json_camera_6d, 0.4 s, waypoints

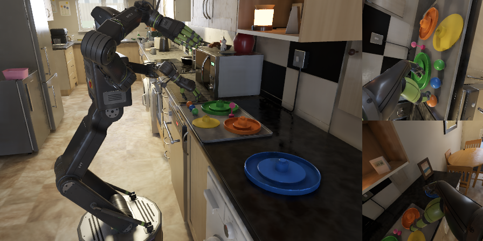R 40 -326 1075, 69 40 60, 52 31 -80, 96, tips 15 -12 123, 21 106 124, 4 106 125, -13 107 122, -28 104 102. L 55 -123 1510, 22 67 71, -92 -10 39, 50, tips 15 -17 124, 23 -82 126, 6 -82 125, -10 -40 65, -21 -39 58. Base. Camera 528, -1 -93 -37
{"right": {"position": [0.040, -0.326, 1.075], "rotation": [0.507, -0.862, -0.002, 0.521, 0.308, -0.796], "gripper": 0.096, "thumb": [0.015, -0.012, 0.123], "index": [0.021, 0.106, 0.124], "middle": [0.004, 0.106, 0.125], "ring": [-0.013, 0.107, 0.122], "little": [-0.028, 0.104, 0.102]}, "left": {"position": [0.055, -0.123, 1.510], "rotation": [-0.332, 0.736, -0.590, -0.917, -0.104, 0.386], "gripper": 0.050, "thumb": [0.015, -0.017, 0.124], "index": [0.023, -0.082, 0.126], "middle": [0.006, -0.082, 0.125], "ring": [-0.010, -0.040, 0.065], "little": [-0.021, -0.039, 0.058]}, "base": [0.000, 0.000, 0.000]}

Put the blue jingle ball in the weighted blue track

{"right": {"position": [0.040, -0.326, 1.076], "rotation": [0.506, -0.863, -0.001, 0.521, 0.306, -0.797], "gripper": 0.096, "thumb": [0.015, -0.012, 0.123], "index": [0.021, 0.106, 0.124], "middle": [0.004, 0.106, 0.125], "ring": [-0.013, 0.107, 0.122], "little": [-0.028, 0.104, 0.102]}, "left": {"position": [0.063, -0.079, 1.532], "rotation": [-0.332, 0.736, -0.591, -0.917, -0.104, 0.386], "gripper": 0.057, "thumb": [0.015, -0.011, 0.125], "index": [0.023, -0.083, 0.126], "middle": [0.006, -0.083, 0.125], "ring": [-0.010, -0.040, 0.066], "little": [-0.021, -0.039, 0.060]}, "base": [0.000, 0.000, 0.000]}
